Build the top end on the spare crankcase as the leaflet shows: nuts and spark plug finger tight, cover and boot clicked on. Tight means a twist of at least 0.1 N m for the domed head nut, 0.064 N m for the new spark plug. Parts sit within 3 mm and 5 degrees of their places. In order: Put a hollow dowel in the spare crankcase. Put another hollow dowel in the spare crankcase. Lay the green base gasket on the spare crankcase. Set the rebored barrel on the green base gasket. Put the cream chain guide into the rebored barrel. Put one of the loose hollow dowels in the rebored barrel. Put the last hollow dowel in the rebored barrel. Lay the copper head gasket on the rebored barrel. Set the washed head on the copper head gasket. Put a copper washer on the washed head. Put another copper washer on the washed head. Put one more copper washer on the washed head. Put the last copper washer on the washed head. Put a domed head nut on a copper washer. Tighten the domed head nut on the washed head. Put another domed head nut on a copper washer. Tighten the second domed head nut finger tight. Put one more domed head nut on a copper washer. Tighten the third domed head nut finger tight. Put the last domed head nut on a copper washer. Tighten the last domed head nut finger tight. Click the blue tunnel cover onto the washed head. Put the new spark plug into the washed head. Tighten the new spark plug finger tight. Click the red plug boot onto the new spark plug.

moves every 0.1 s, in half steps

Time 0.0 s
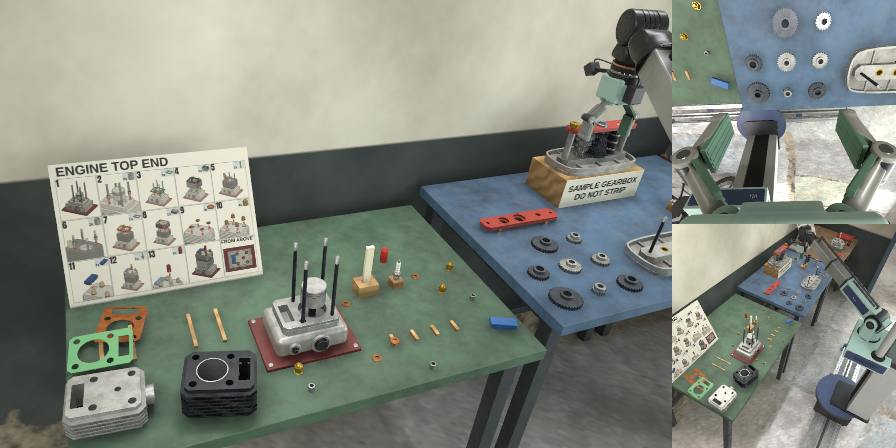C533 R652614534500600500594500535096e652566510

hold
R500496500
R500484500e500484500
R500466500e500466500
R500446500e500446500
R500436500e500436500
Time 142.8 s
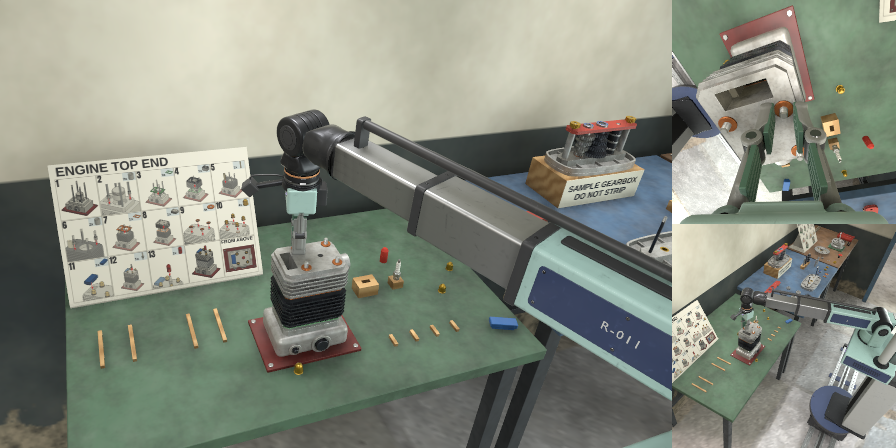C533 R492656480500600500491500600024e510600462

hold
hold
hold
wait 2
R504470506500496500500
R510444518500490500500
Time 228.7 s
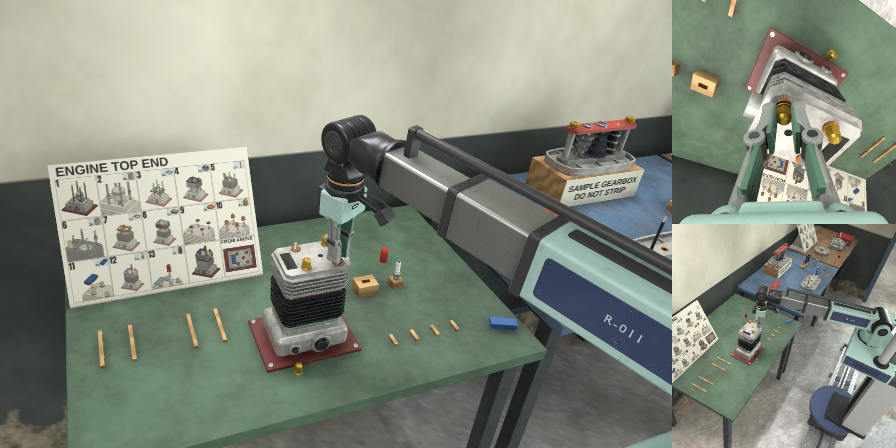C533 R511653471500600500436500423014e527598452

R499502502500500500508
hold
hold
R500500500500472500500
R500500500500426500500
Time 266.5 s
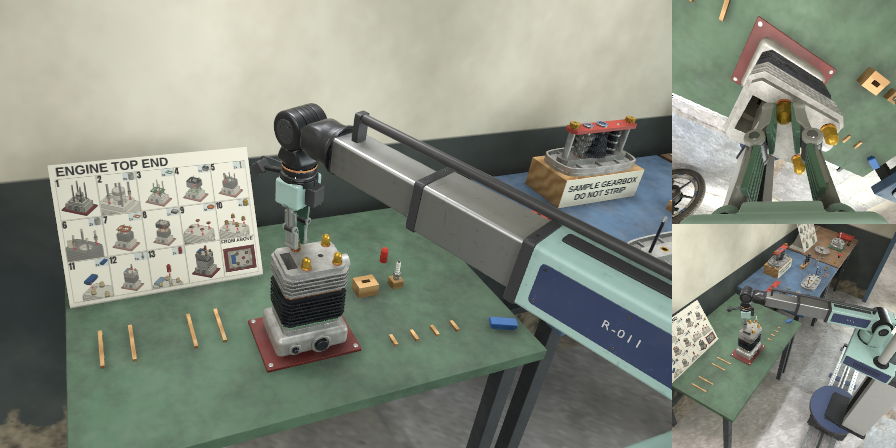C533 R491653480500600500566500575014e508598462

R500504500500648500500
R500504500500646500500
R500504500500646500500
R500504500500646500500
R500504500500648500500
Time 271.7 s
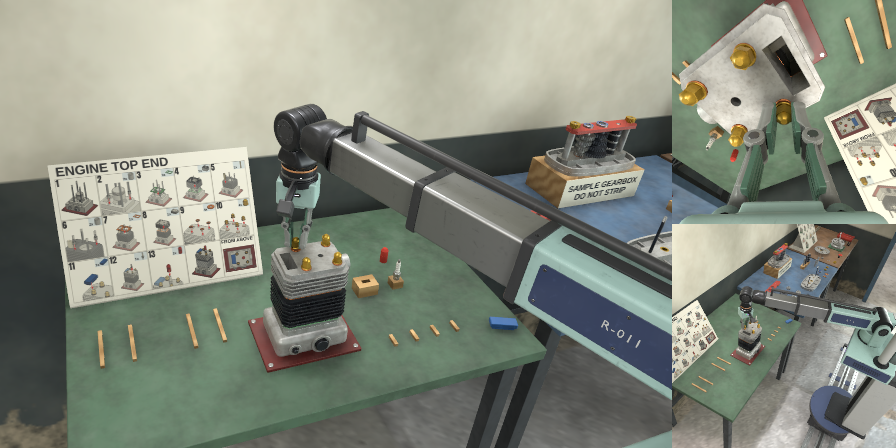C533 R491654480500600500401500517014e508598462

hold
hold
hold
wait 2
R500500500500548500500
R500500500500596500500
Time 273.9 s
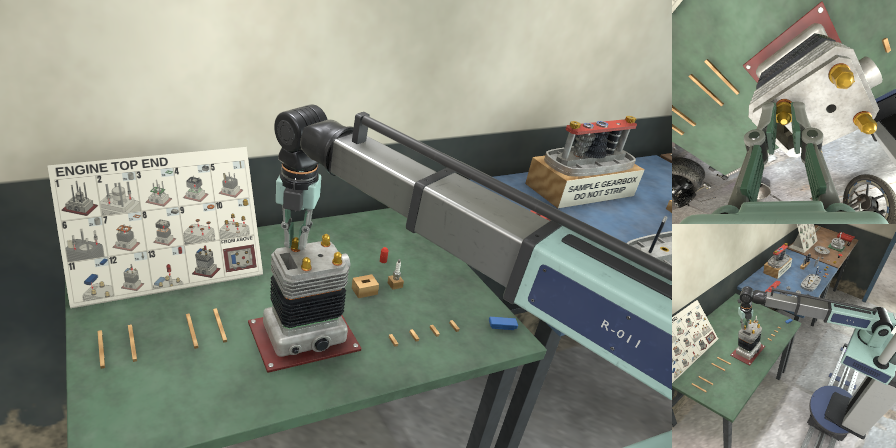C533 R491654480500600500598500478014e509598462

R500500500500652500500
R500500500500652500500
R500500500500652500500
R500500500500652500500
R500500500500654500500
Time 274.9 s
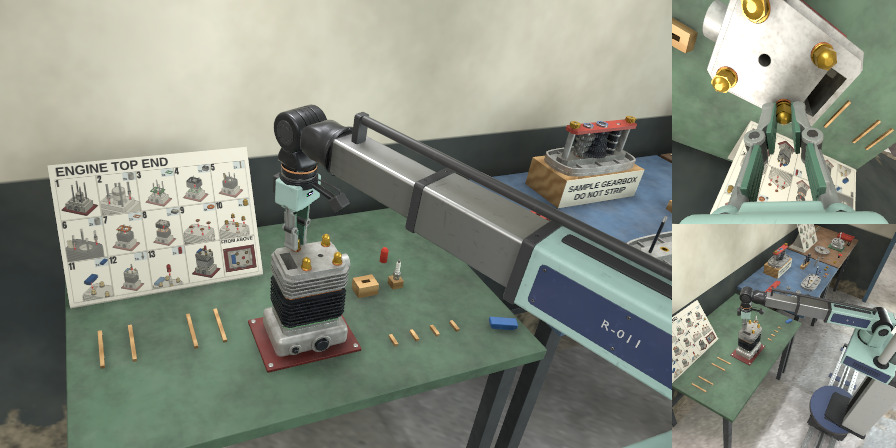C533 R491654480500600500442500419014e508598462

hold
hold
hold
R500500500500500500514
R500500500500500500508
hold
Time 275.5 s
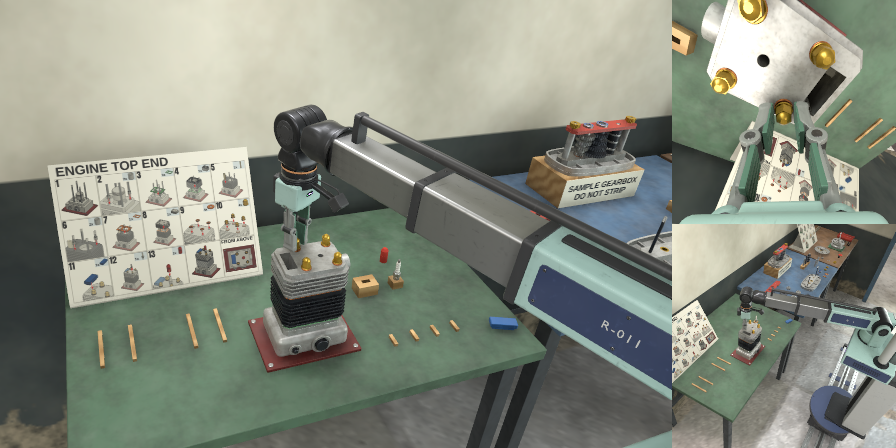C533 R491654480500600500441500420027e508598462

hold
hold
hold
R500500500500474500500
R500500500500428500500
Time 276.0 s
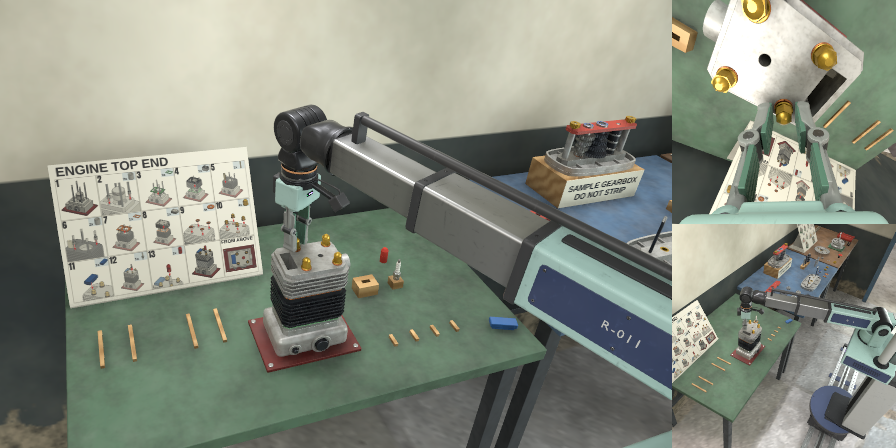C533 R491654480500600500446500416022e508598462

R500500500500384500500
R500500500500360500500
R500500500500352500500
R501500498500348500500
R501500498500348500500
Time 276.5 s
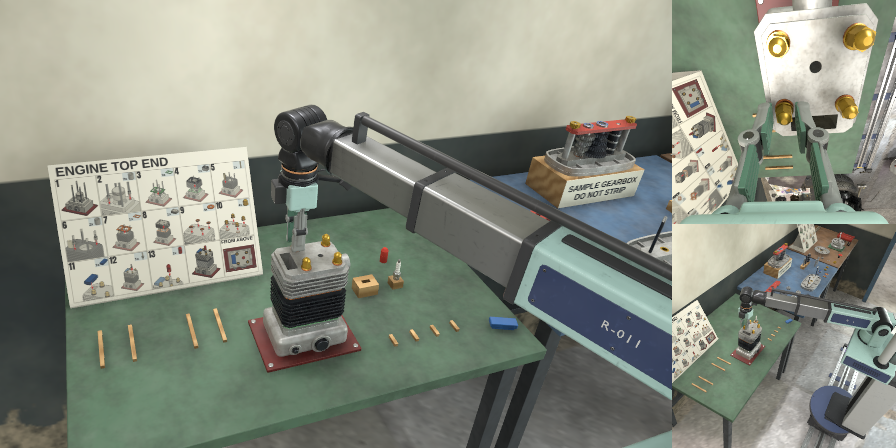C533 R491654480500600500542500409022e509598462

R501500498500348500500
R500500500500348500500
R500500500500348500500
R500500500500348500500
R500500500500348500500
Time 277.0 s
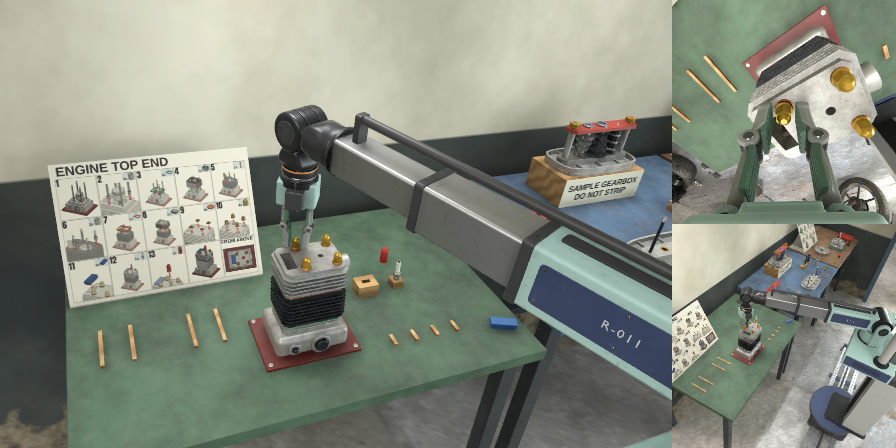C533 R491654480500600500600500494022e509598462

R500500500501346498500
R502500501501346498500
R502500501500348500500
R500500500500348500500
R500500500500348500500
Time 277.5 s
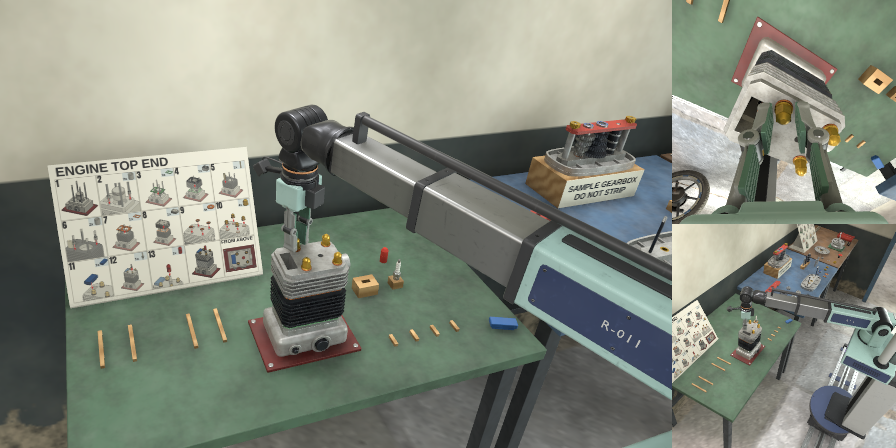C533 R492654480500600500560500580022e509598462

R500500500500348500500
R499500502500348500500
R499500502500348500500
R499500502500348500500
R500500500500346500500
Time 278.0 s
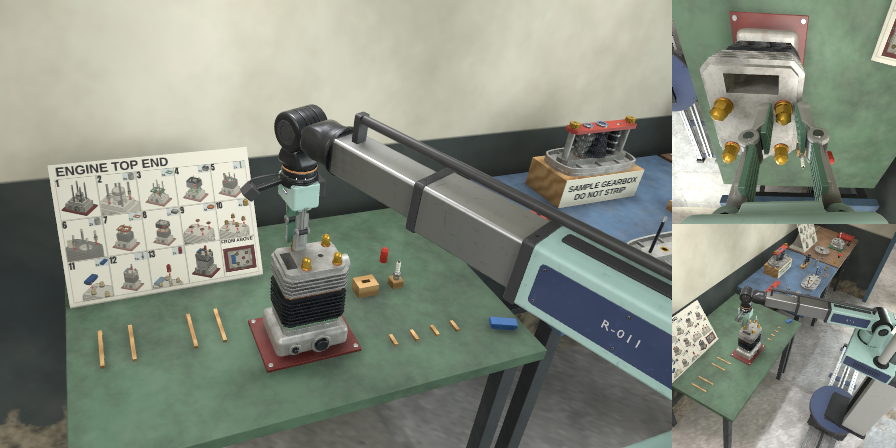C533 R491654480500600500447500585022e509598462

R500500500500346500500
R500500500500348500500
R500500500500374500485
R500500500500420500500
hold
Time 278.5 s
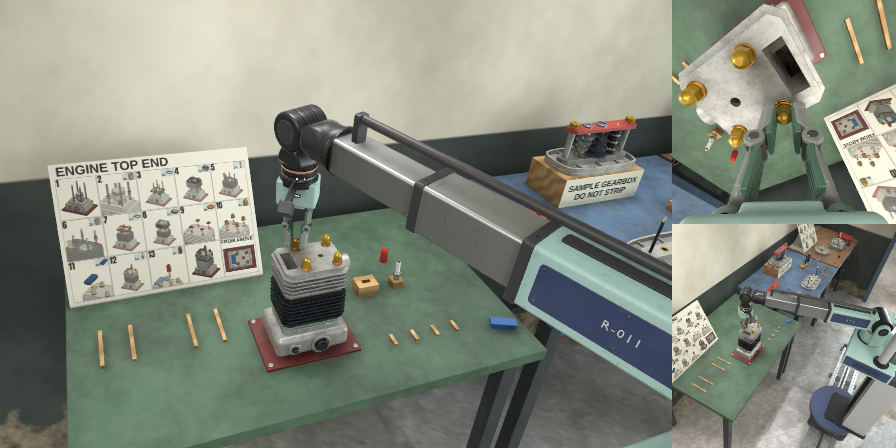C533 R491654480500600500401500514014e508598462

hold
hold
hold
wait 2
R500500500500548500500
R500500500500596500500
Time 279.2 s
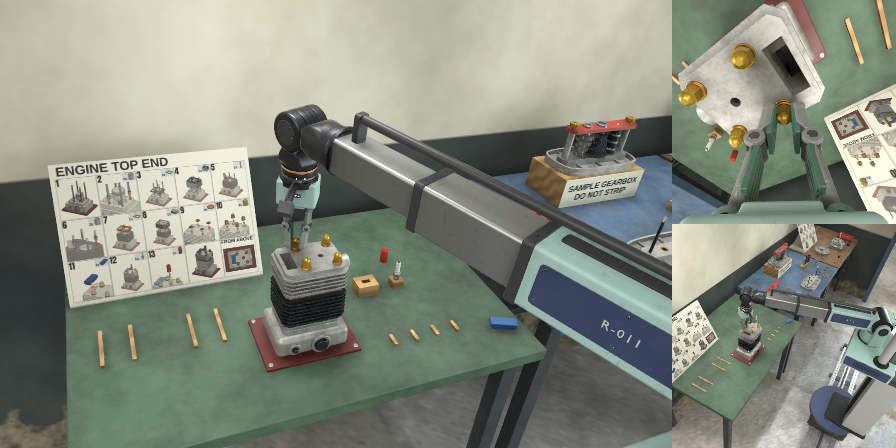C533 R491654480500600500403500524014e508598462

R500500500500636500500
R500500500500648500500
R500500500500652500500
R500500500500652500500
R500500500500652500500
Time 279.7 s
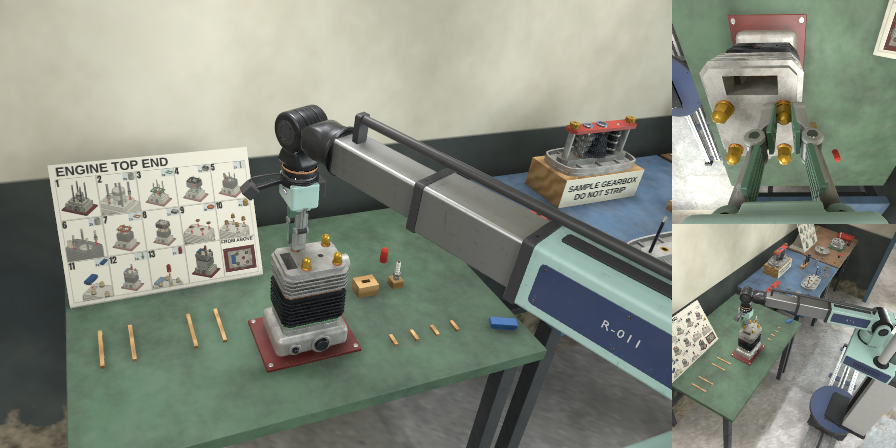C533 R491654480500600500472500596014e509598462

R500500500500652500500
R500500500500652500500
R500500500500652500500
R500500500500652500500
R500500500500652500500
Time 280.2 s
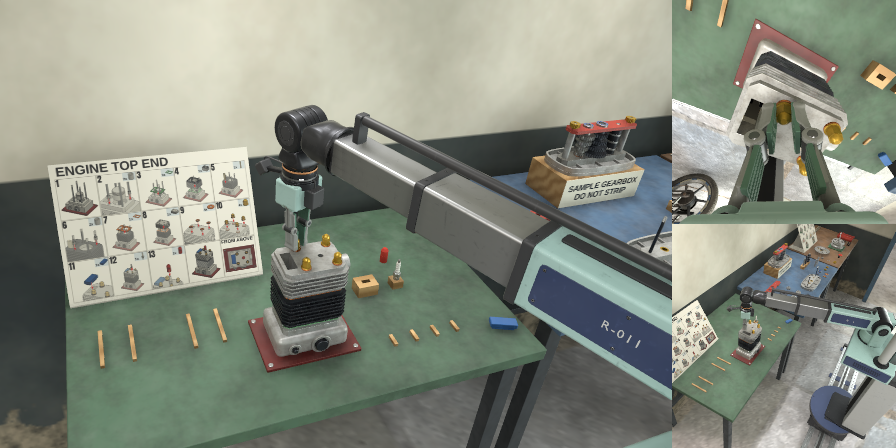C533 R491654480500600500572500569014e509598462

R500500500500654500500
R500500500500654500500
R500500500500654500500
R500500500500652500500
R500500500500652500500
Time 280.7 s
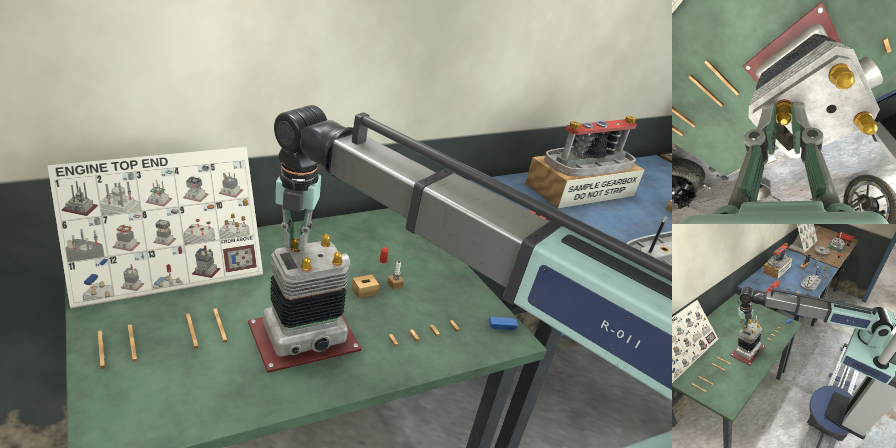C533 R491654480500600500595500468014e509598462

R500500500500652500500
R500500500500652500500
R500500500500652500500
R500500500500652500500
R500500500500652500500
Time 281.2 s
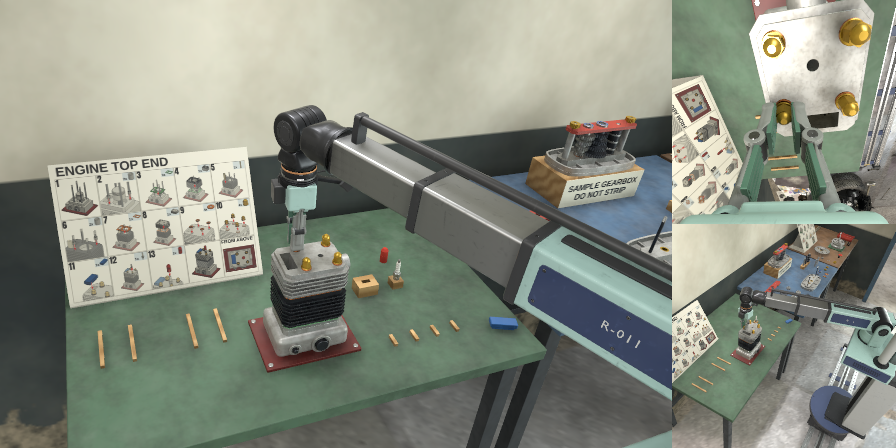C533 R491654480500600500526500403014e508598462

R500500500500654500500
R500500500500646500500
R500500500500604500500
R500500500500558500500
hold
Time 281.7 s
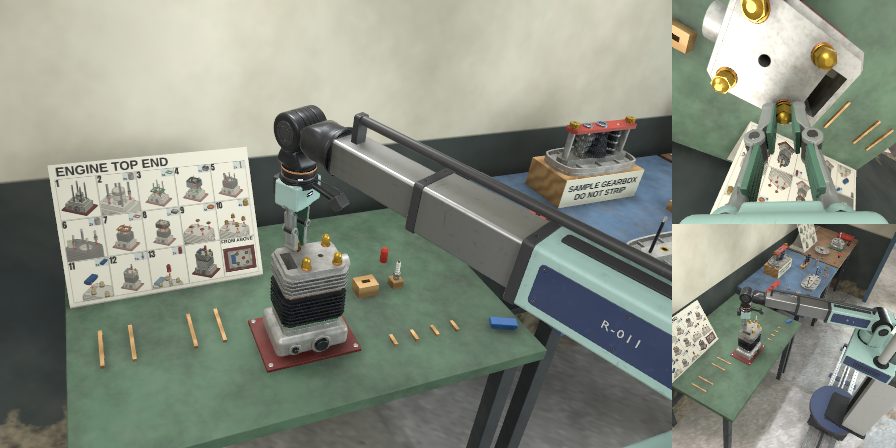C533 R491654480500600500441500419014e508598462

hold
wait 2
R500500500500500500514
R500500500500500500508
hold
hold
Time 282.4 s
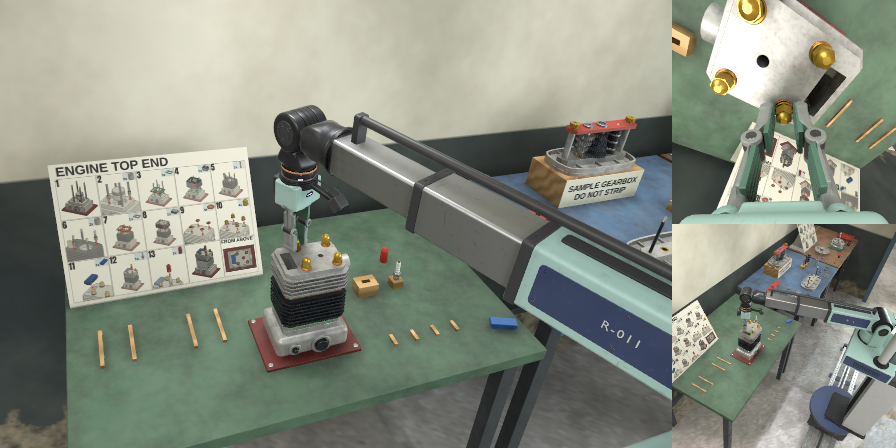C533 R491654480500600500440500420022e508598462

hold
hold
R500498500500472500500
R500498500500426500500
R500500500500384500500
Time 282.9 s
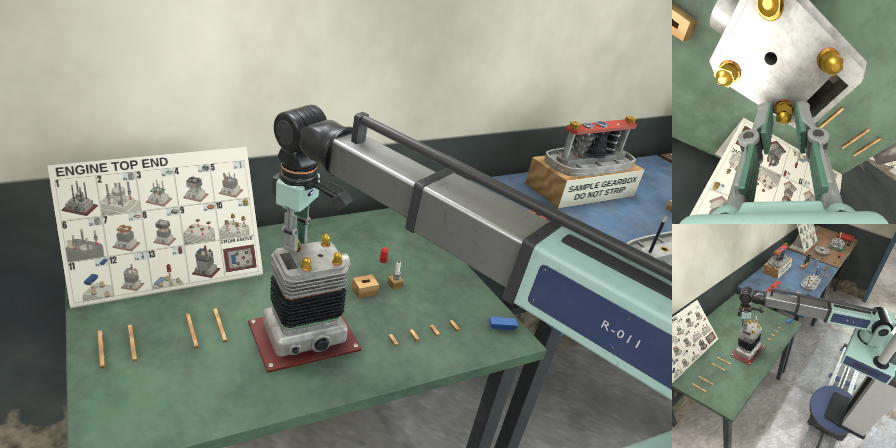C533 R491654480500600500452500412022e508598462

R500500500500360500500
R500500500500352500500
R501500498500348500500
R501500498500348500500
R501500498500348500500
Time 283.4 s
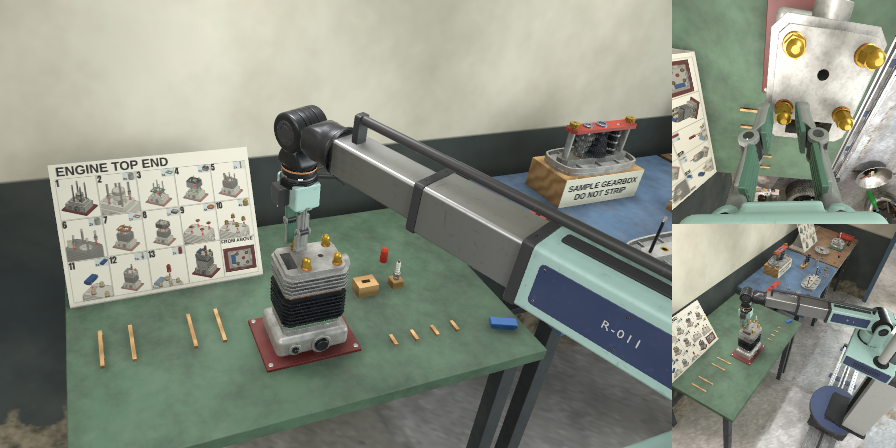C533 R491654480500600500551500414022e508598462

R500500500500348500500
R500500500500348500500
R500500500500348500500
R500500500500346500500
R500500500500346500500
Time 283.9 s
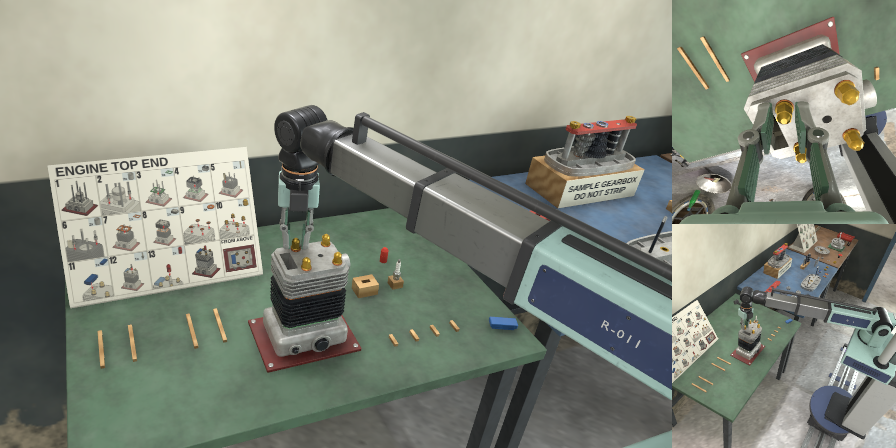C533 R491654480500600500599500517022e509598462

R502500501500348500500
R502500501500348500500
R502500501500348500500
R500500500500348500500
R500500500500348500500
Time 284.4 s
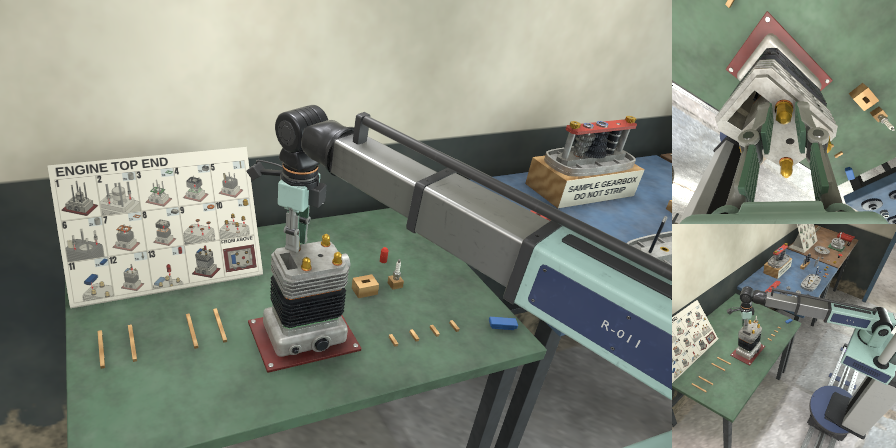C533 R492654480500600500541500591022e509598462

R499500502500348500500
R499500502500346500500
R499500502500346500500
R500500500502348501500
R500500500502348501500
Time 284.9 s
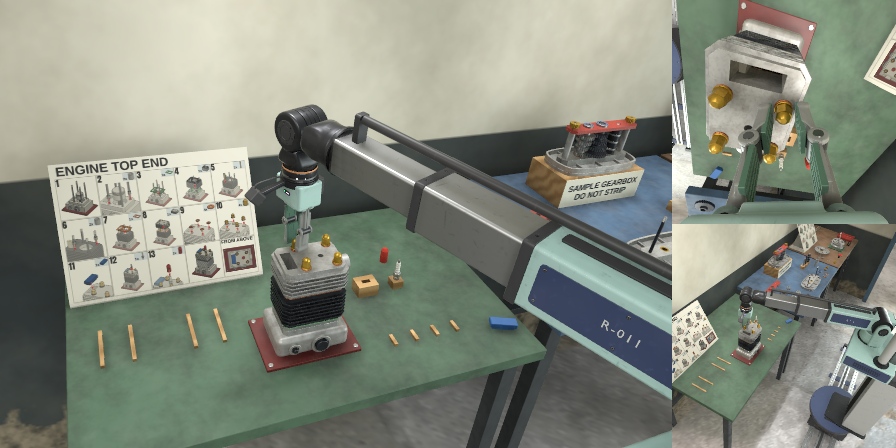C533 R491654480500600500430500571022e509598463

R500500500502348501500
R500500500500374500485
R500500500500420500500
hold
R500500500
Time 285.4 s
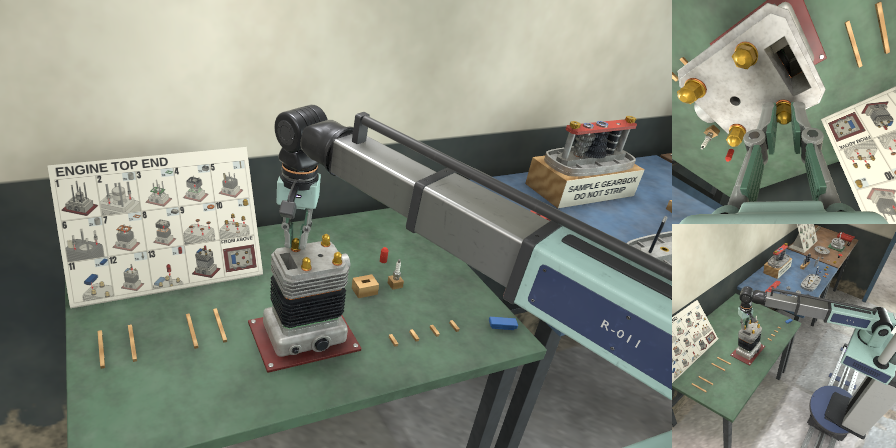C533 R491654480500600500401500512014e509598462

hold
hold
R500500500500548500500
R500500500500596500500
R500500500500634500500
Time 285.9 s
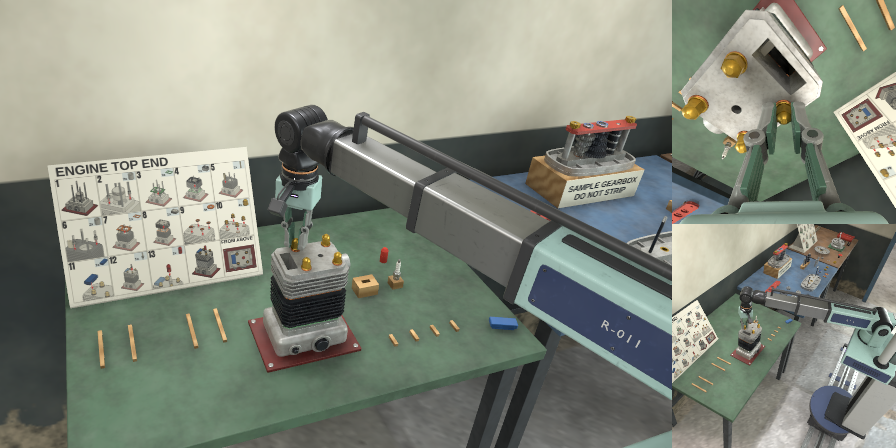C533 R491654480500600500405500532014e509598462

R500500500500648500500
R500500500500652500500
R500500500500652500500
R500500500500652500500
R500500500500652500500
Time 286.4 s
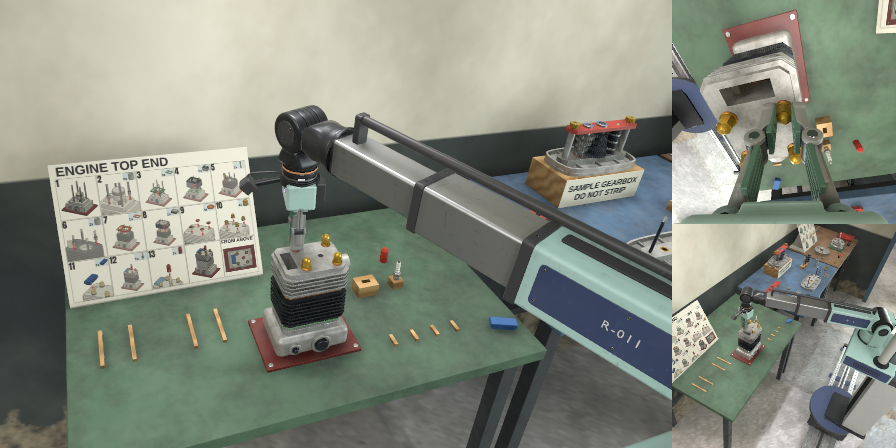C533 R491654480500600500494500600014e509598462

R500500500500652500500
R500500500500652500500
R500500500500654500500
R500500500500654500500
R500500500500654500500
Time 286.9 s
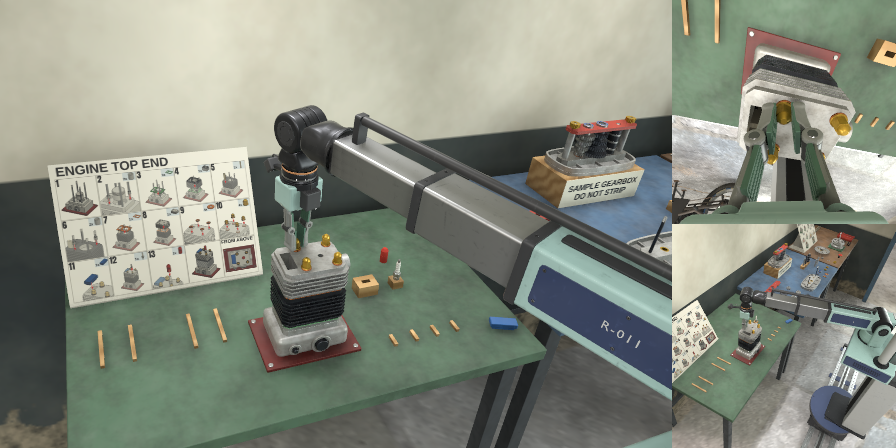C533 R491654480500600500586500552014e509598462

R500500500500652500500
R500500500500652500500
R500500500500652500500
R500500500500652500500
R500500500500652500500
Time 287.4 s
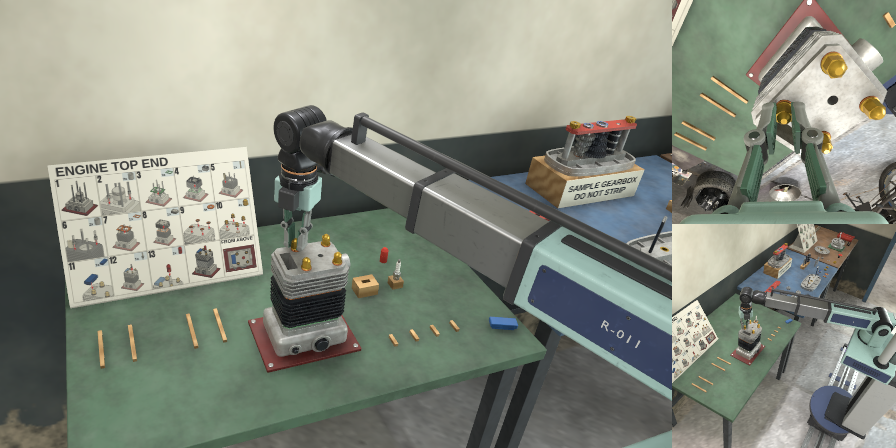C533 R491654480500600500585500448014e508598462

R500500500500652500500
R500500500500652500500
R500500500500654500500
R500500500500654500500
R500500500500654500500
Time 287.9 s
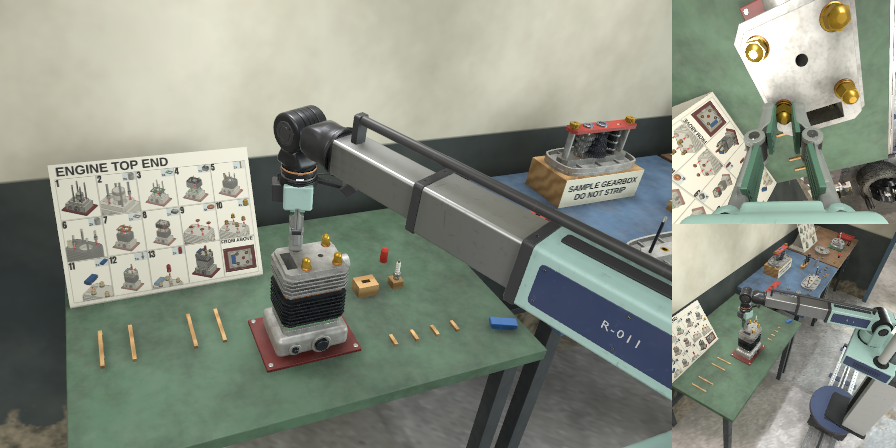C533 R491654480500600500504500400014e508598462

R500500500500644500500
R500500500500604500500
hold
R500500500
R500500500500506500500
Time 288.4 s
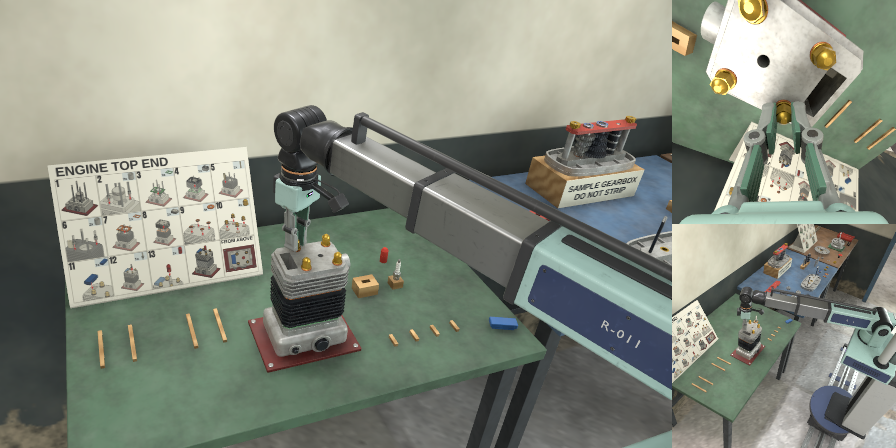C533 R491654480500600500441500419014e508598462

hold
hold
hold
R500500500500500500514
R500500500500500500508
hold
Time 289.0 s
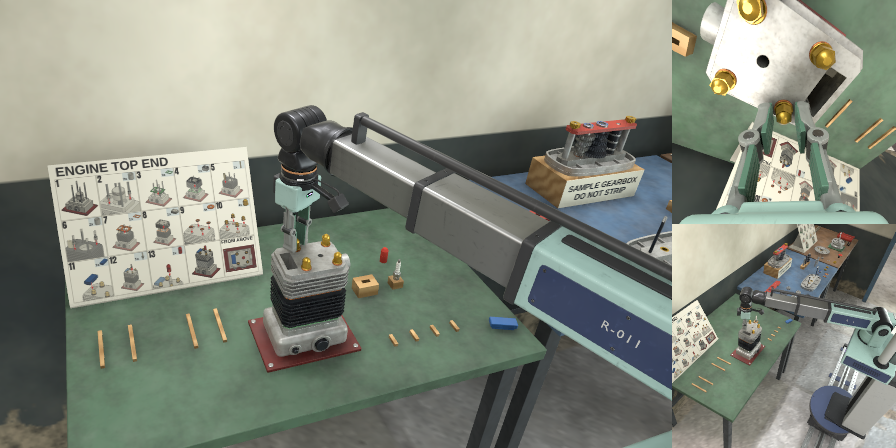C533 R491654480500600500440500420022e508598462

hold
R500500500500474500500
R500500500500428500500
R500500500500384500500
R500500500500360500500
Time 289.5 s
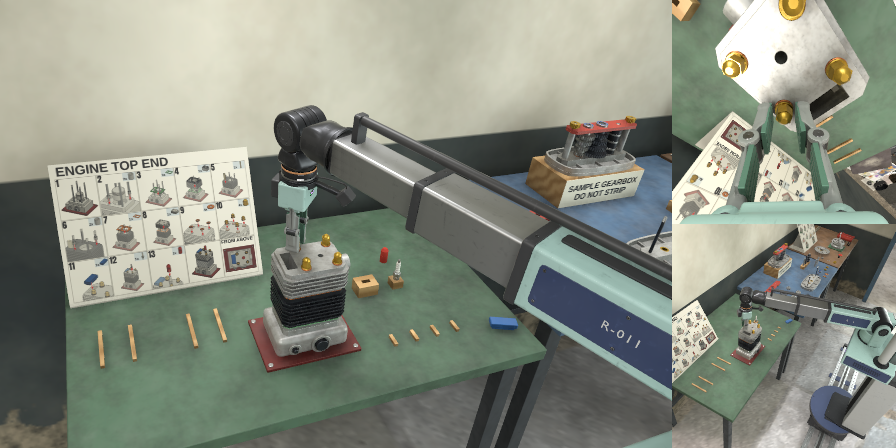C533 R491654480500600500478500402022e508598462

R500500500500350500500
R501500498500348500500
R501500498500348500500
R501500498500348500500
R500500500500348500500
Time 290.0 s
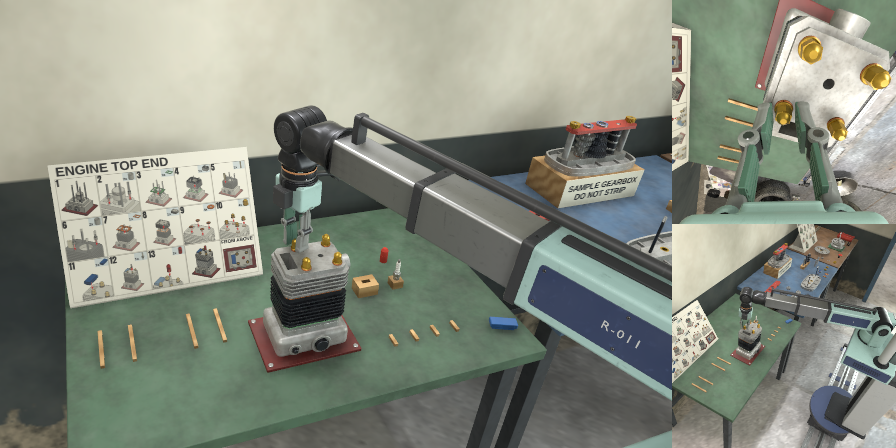C533 R491654480500600500568500427022e508598462

R500500500500348500500
R500500500500348500500
R500500500500346500500
R500500500500346500500
R502500501500348500500
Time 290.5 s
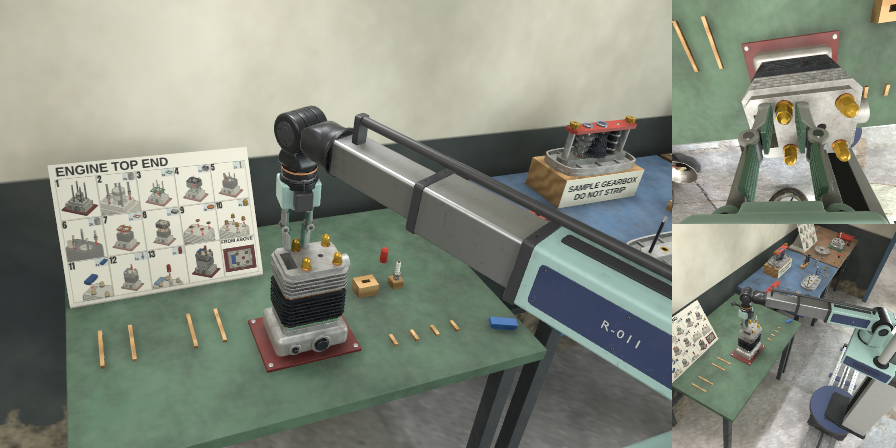C533 R491654480500600500593500538022e509598462

R502500501500348500500
R502500501500348500500
R500500500500348500500
R500500500500348500500
R499500502500348500500
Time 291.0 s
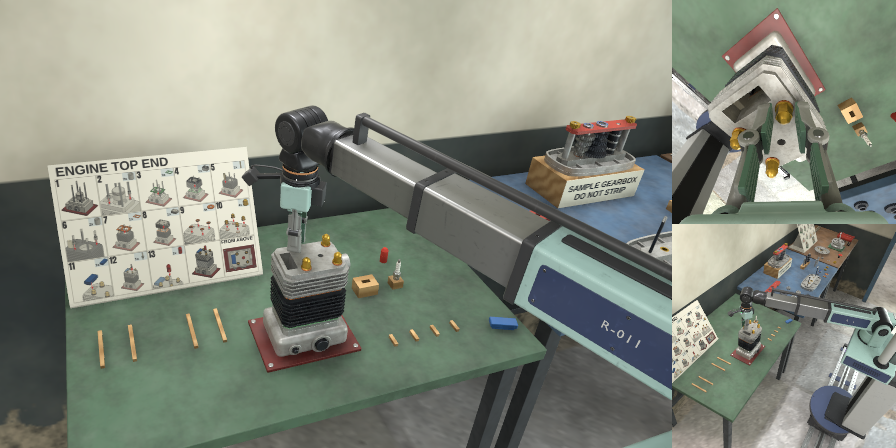C533 R492654480500600500510500600022e509598462

R499500502500346500500
R499500502500346500500
R500500500500348500500
R500500500500348500500
R500500500500348500500
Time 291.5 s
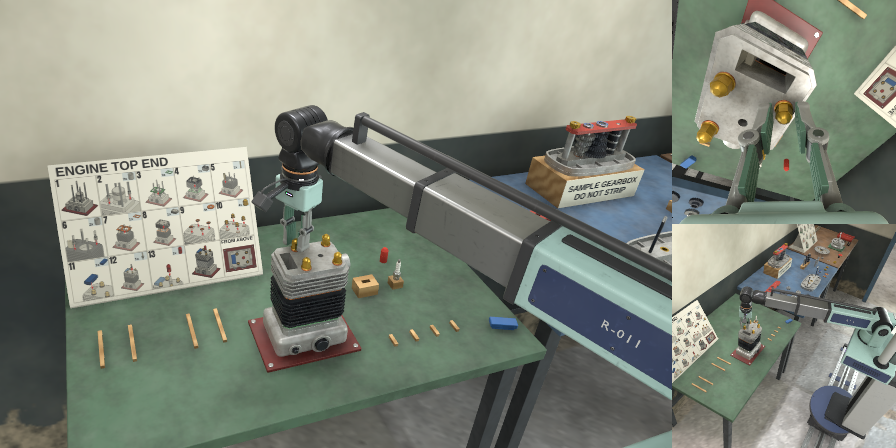C533 R491654480500600500416500555022e509598462

R500500500500374500485
R500500500500420500500
hold
hold
R500500500
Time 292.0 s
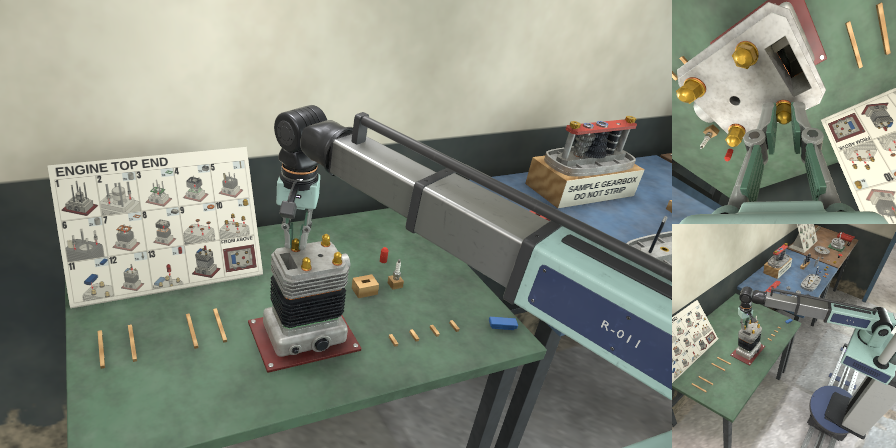C533 R491654480500600500401500512014e508598463

hold
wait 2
R500500500500546500500
R500500500500594500500
R500500500500632500500
R500500500500644500500
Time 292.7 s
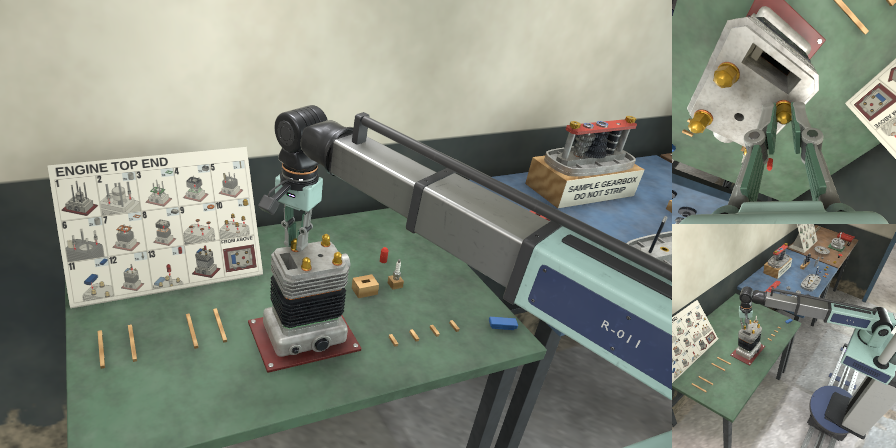C533 R491654480500600500419500559014e509598463

R500500500500648500500
R500500500500650500500
R500500500501650498500
R500500500501650498500
R500500500500650500500
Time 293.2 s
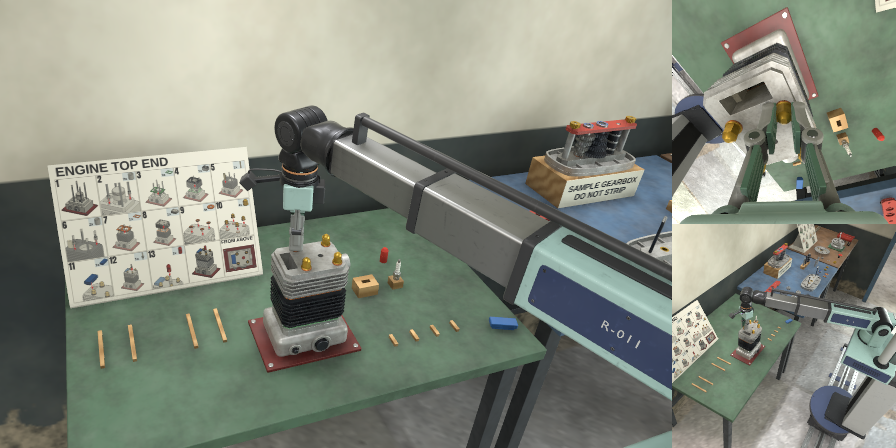C533 R492654480500600500512500599014e509598462

R500500500500650500500
R500500500500650500500
R500500500500648500500
R500500500500648500500
R500500500500650500500
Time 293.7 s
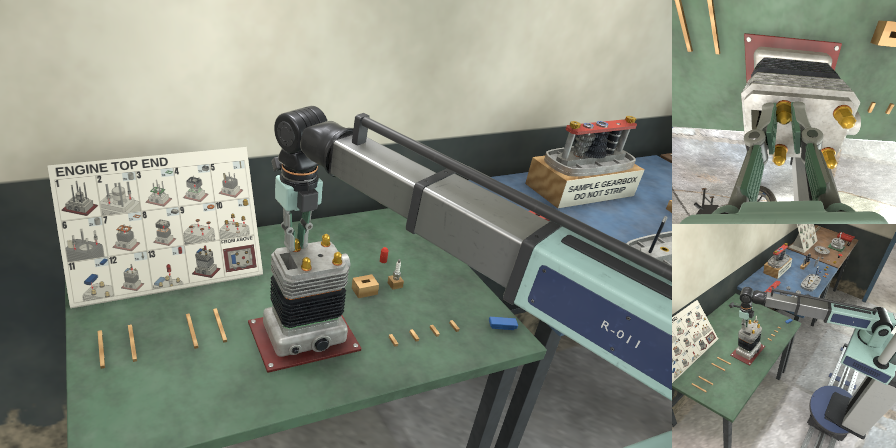C533 R491655480500600500593500537014e509598462

R500500500500650500500
R500500500500650500500
R499500502500650500500
R499500502500650500500
R499500502500650500500
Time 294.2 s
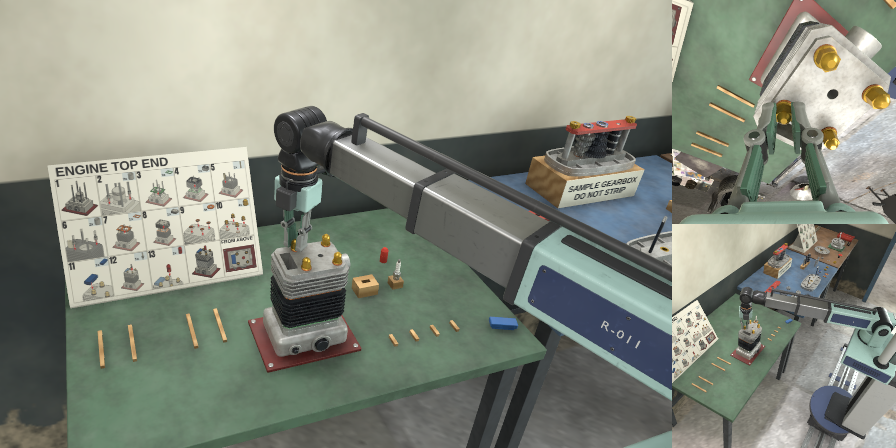C533 R491655480500600500584500445014e508599462

R500500500500642500500
R500500500500604500500
hold
hold
hold
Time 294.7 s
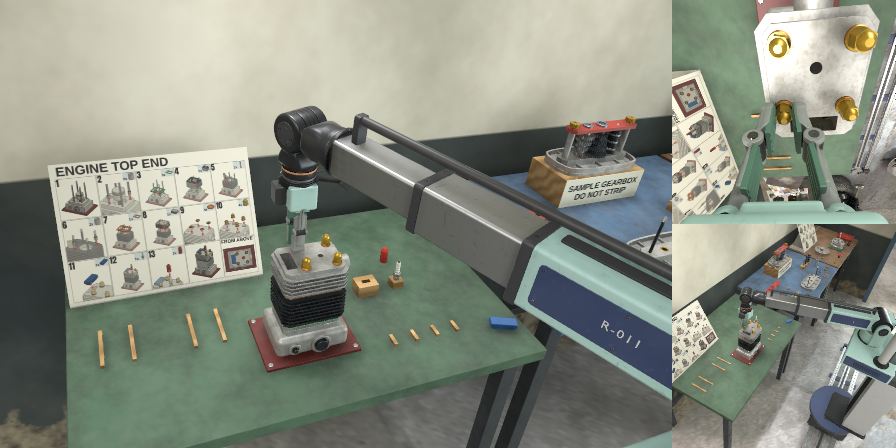C533 R491655480500600500532500405016e508599462

hold
hold
R500500500500502500515
R500500500500502500508
hold
R500500500500500500500
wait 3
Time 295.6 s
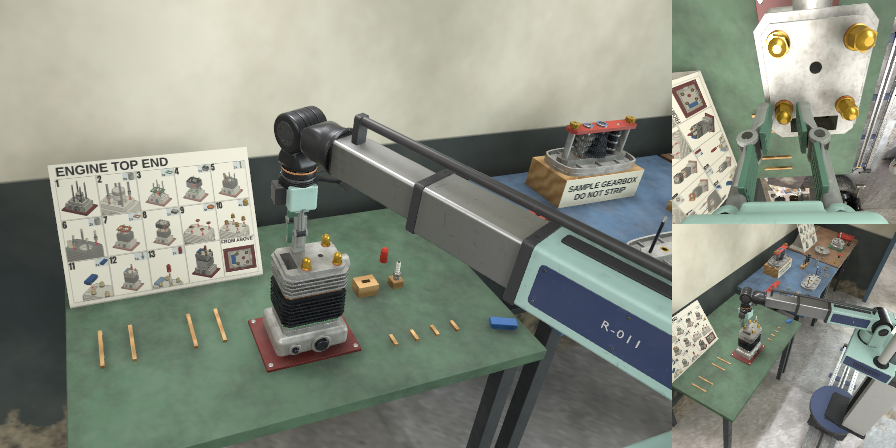C533 R491655480500600500532500405024e508599462

hold
R504468500
R517438501500502500500
R562432504500504500500
R609452508500508500507
R644486511500510500500
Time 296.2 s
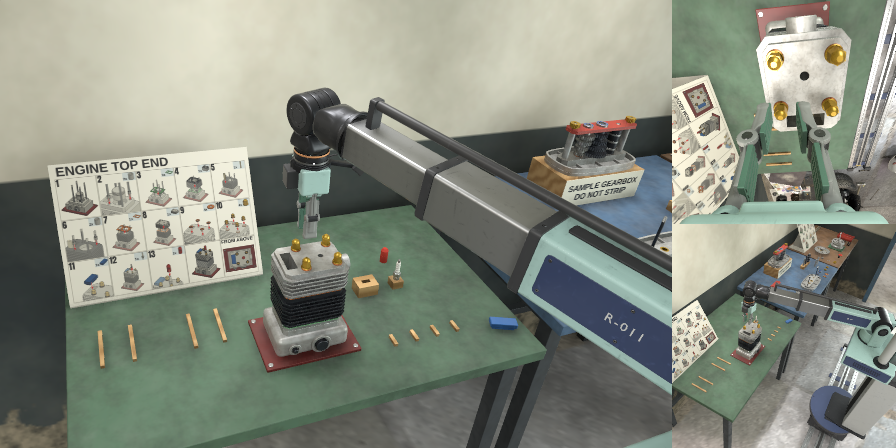C533 R499646481500600500530500405024e516591462

R659508513500510500500
R662526512500512500500
R662536512501514498500
R660542511501514498500
R658546511501514498507
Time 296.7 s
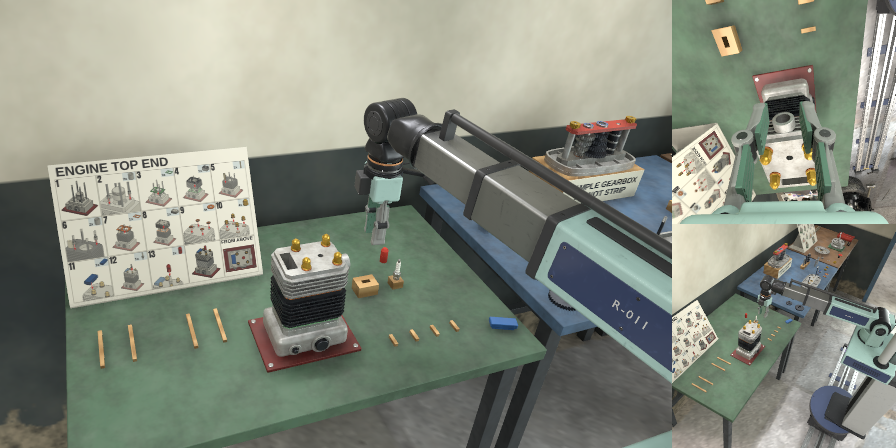C533 R532650484500600500521500402031e546595462

R657550512500514500500
R655556512500516500500
R653560512500516500500
R651564512501516498500
R649568511501514498500
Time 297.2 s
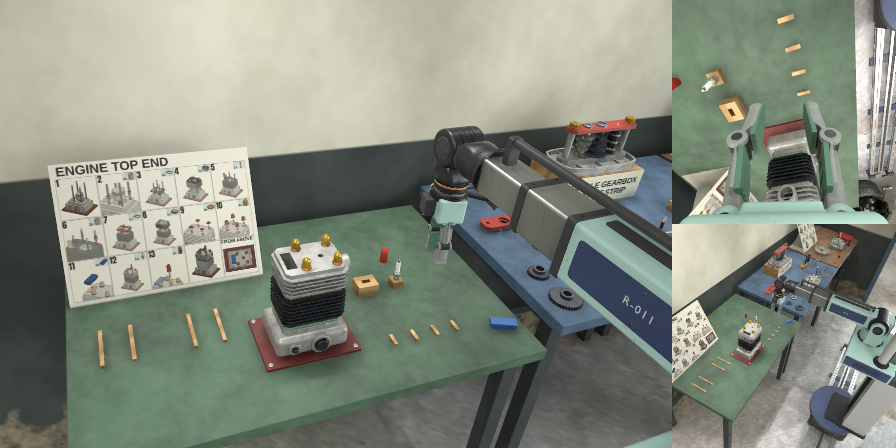C533 R564662486499600500510500401038e574605463

R647574510501514498507
R643580510501514498500
R638588510499514497500
R632598510501512498500
R621606509501512498500
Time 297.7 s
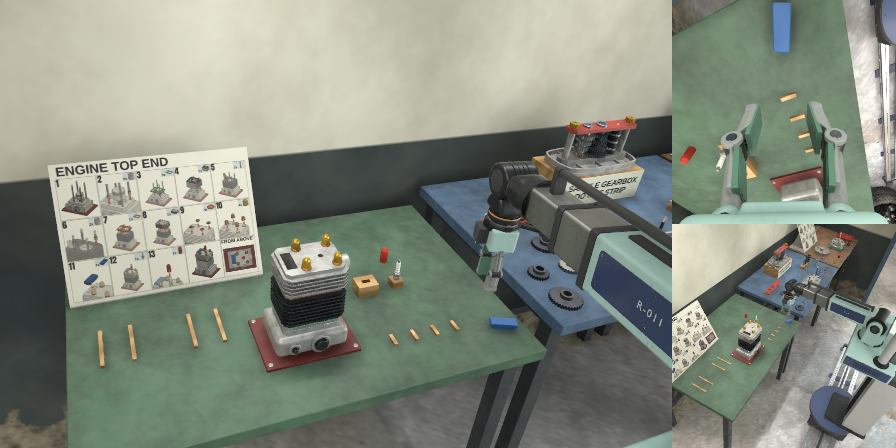C533 R594679489500600500500500400045e599619464

R594610506500510500500
R566606506500508500500
R536576503
hold
hold
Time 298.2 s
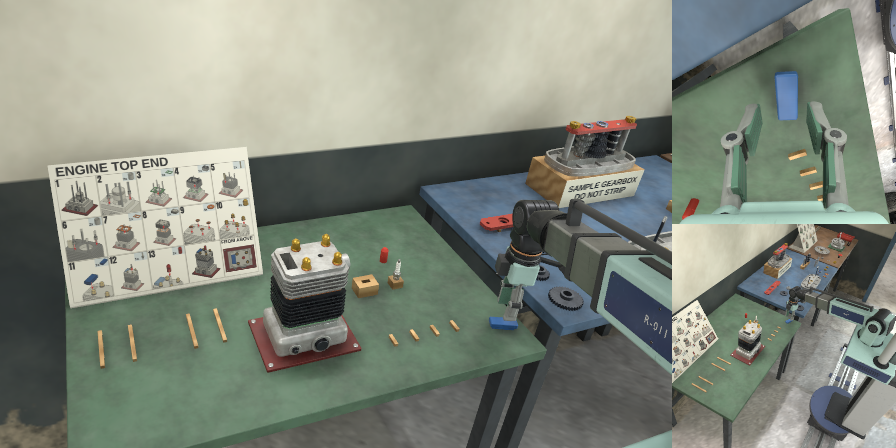C533 R608698490499600500495500400045e610635466

hold
hold
R499518497
R498536495
R498544495
R500540496
